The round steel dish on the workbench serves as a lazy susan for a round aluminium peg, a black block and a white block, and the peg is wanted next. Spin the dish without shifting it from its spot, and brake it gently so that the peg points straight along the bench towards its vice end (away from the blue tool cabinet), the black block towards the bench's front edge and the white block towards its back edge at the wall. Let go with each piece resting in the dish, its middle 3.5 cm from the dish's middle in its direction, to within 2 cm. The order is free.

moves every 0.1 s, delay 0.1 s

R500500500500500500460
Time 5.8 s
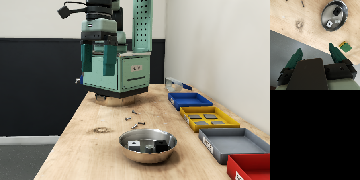C512 R475523402495600494567499426094e474409465

R502502500501500498460
R504504500502499494460
R507508500503498490460
R509512500504498486460
R512516500505498484462
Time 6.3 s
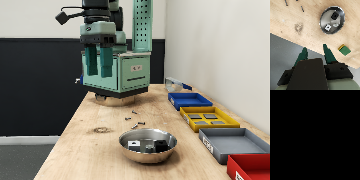C512 R477525402506600498568494427054e470411464

R512519499504498483500
R513522499504498483500
R513525499504498483500
R514530499504497483500
R514534499504497483500
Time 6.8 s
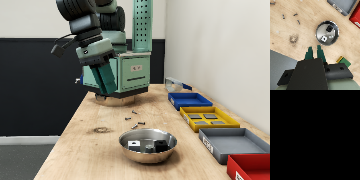C512 R484537401535593507567480429018e455422455

R514533499503498485500
R513529500502498489500e485534485
R510523501501498493500e492525489
R507517501500499496500e496517493
R504509501500500498500
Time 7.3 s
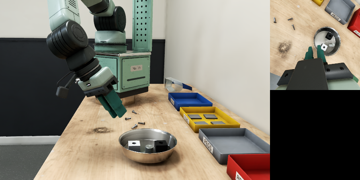C512 R491552401553584513565469431018e444441446

R502503500
hold
hold
R500502500
R503510500500498500500
R507519500501497500500
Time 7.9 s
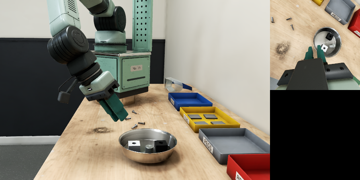C512 R491554401554583513565468431018e444444445

R511524501501497500500
R512523502500498500500
R511519503e498517495
R509515502499499500500
R506510501
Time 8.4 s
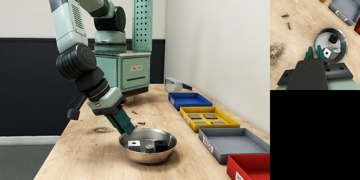C512 R497565402554583516568469433018e445453441

R505506501
hold
hold
R499500500500500500496
hold
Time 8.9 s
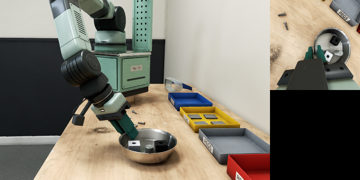C512 R498568403554583515568468434018e445455440

R500500500
R500500500500500500496
hold
R500500500500500500497
hold
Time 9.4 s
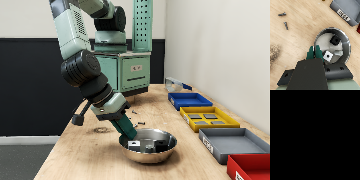C512 R498568403554583515568468434010e445455440

hold
hold
hold
R503500502500504500500
R505500503500509500500
R507500505500515500500
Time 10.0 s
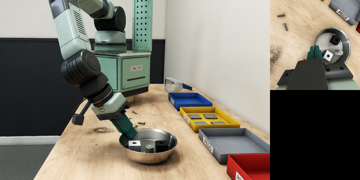C512 R499568403554583513565468431006e445455441

R509500505500518500500
R509500505500519500500
R510500505501520500500
R510500505501520500500
R510500504500519500500
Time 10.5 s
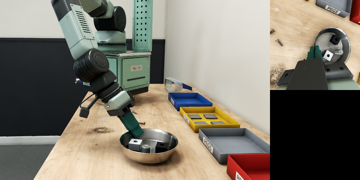C512 R504568405555583494539468413007e441452443

R512500503500520500500
R511500502501520499500
R511499501501519499500
R511499501500519500500
R512500499500519500500e494514499
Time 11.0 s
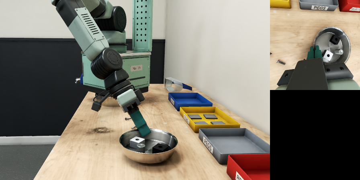C512 R510567406550583475505468405006e437453444

R512500498500519499500e494517498
R511500497500519499500e498517497
R511500498500520499500e502517495
R511500496500520500500e505516494
R512500496500520500500e509516493
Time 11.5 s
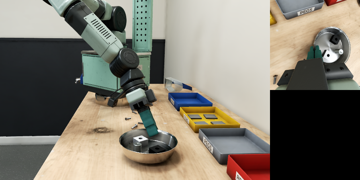C512 R515568405537583458471468410006e436461442

R511500495500519499500e512515493
R510500494500519499500e514513493
R509500492500519499500e517512492
R509500492500519500500e518512493
R509500492500520500500
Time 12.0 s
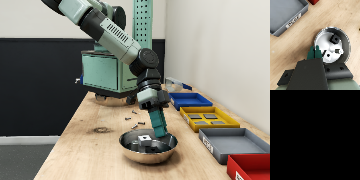C512 R520568402520583448441468426006e443468438

R508500492500520499500
R507500490500520499500
R506500490500519500500e520510495
R506500490500519500500e520511496
R505500489500520500500e520510496
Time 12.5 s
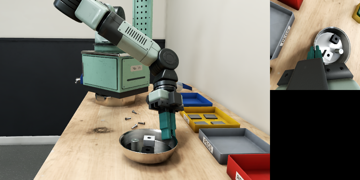C512 R524568397500583445419468452006e455473435

R504500489499519500500e520509497
R503500489499519500500e520509498
R503500489500519499500e519509498
R502500489500519499500e519509499
R501500488499520500500e519509499
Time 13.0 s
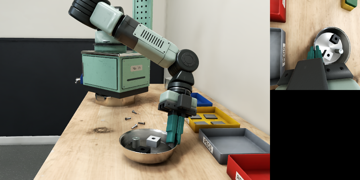C512 R526568391481583448407468484006e466478433

R500500488499519500500
R499500489500519500500
R498500489500519500500
R497500489499520500500
R496500489499520500500
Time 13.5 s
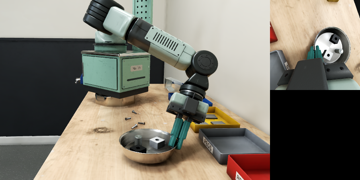C512 R525568385463583458407468517006e476483433

R495500489499519499500
R495500489499519499500
R494500490500520500500
R494500491500520500500
R493500492499519500500
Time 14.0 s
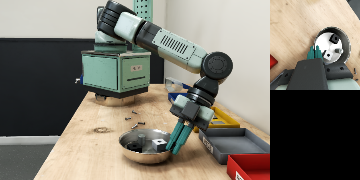C512 R522568380451583474420468550006e486488435

R493500492499518500500
R493500492499516500500
R495499495500513500500
R496499496500509500500
R497500498499506500500
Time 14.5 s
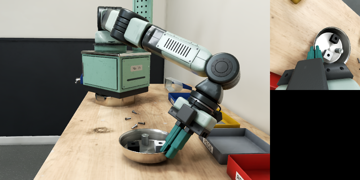C512 R519568376446583489437468571006e496493438

R499500499
hold
hold
R500500500500500501511
hold
hold
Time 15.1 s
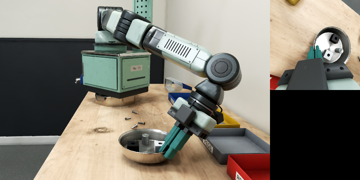C512 R518568376445583491440468573006e498494438

hold
hold
hold
hold
hold
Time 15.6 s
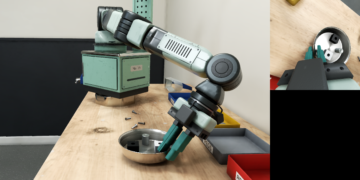C512 R518568376445583491440468573017e498494438

R502496500
R506489501
R511480502498499499540
R515470505496497497540e483479493
R513463507493495496540
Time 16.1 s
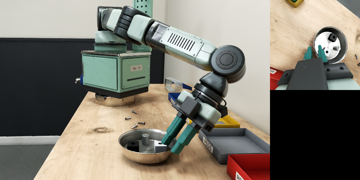C512 R522562377445583489439470573030e498491438

R510460510490493495540
R503463515489492495540
R497464519489492494528
R492470521491494495500
R490478520494496496500
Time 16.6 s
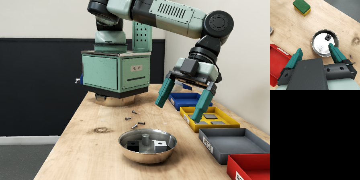C512 R524542384457584466427490568094e479473434

R492488514497497498500
R496495506
hold
hold
R500500500500500500500
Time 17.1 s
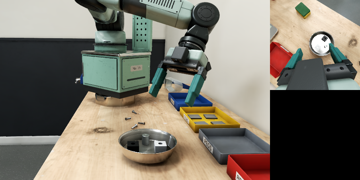C512 R521537389460583461425495566094e469466434

R500500500
hold
hold
hold
hold
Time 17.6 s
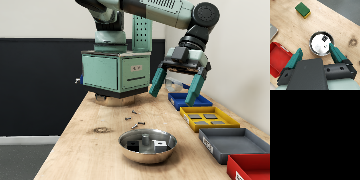C512 R521537389460583461425495566094e469466434

hold
hold
hold
hold
hold
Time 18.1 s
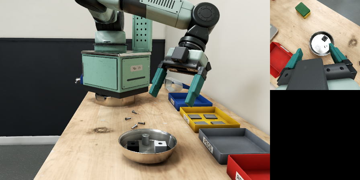C512 R521537389460583461425495566094e470466434

done
